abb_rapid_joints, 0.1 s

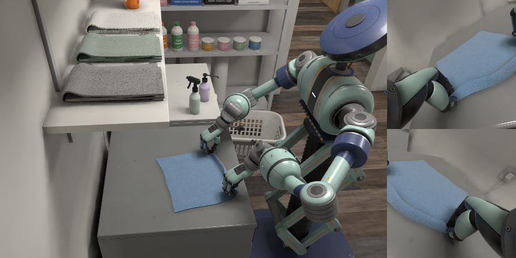R joints 41 22 -53 114 21 -93 47, 511 -35 17, -1 0 -100, 97 23 -1, 0, tips 16 37 124, 20 53 125, 4 47 123, -13 47 121. L joints 80 52 -102 133 34 -85 102, 453 188 16, -1 -1 -100, -97 -23 1, 0, tips 19 -43 121, 21 -59 125, 4 -55 123, -12 -54 122. Torso joints 389. Camera 721 1072 1036, -9 -78 -62, -99 10 2
T_ROB_R: MoveAbsJ [41.2,21.5,-52.8,114.4,21.3,-92.8,46.7], vmax, fine, tool0;
T_ROB_R: g_MoveTo 0.0;
T_ROB_R: Set_thumb [15.6,37.1,124.0];
T_ROB_R: Set_index [19.7,53.0,124.9];
T_ROB_R: Set_middle [4.1,47.2,123.2];
T_ROB_R: Set_ring [-12.9,47.3,121.2];
T_ROB_L: MoveAbsJ [80.2,52.4,-102.4,133.0,34.4,-84.9,101.6], vmax, fine, tool0;
T_ROB_L: g_MoveTo 0.0;
T_ROB_L: Set_thumb [19.0,-42.6,121.0];
T_ROB_L: Set_index [20.8,-59.5,124.8];
T_ROB_L: Set_middle [4.1,-54.7,123.4];
T_ROB_L: Set_ring [-12.5,-54.3,121.8];
Set_torso [388.8];

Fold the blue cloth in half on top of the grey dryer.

T_ROB_R: MoveAbsJ [42.0,21.9,-53.5,114.0,22.0,-92.8,47.1], vmax, fine, tool0;
T_ROB_R: Set_thumb [19.5,70.2,106.8];
T_ROB_R: Set_index [19.4,32.5,115.7];
T_ROB_R: Set_middle [4.8,41.6,119.6];
T_ROB_R: Set_ring [-12.8,47.5,121.6];
T_ROB_L: MoveAbsJ [80.3,52.2,-102.4,132.7,35.2,-84.8,101.3], vmax, fine, tool0;
T_ROB_L: Set_thumb [19.0,-65.2,109.9];
T_ROB_L: Set_index [19.9,-40.8,117.2];
T_ROB_L: Set_middle [4.7,-47.9,121.1];
T_ROB_L: Set_ring [-12.5,-53.6,121.8];
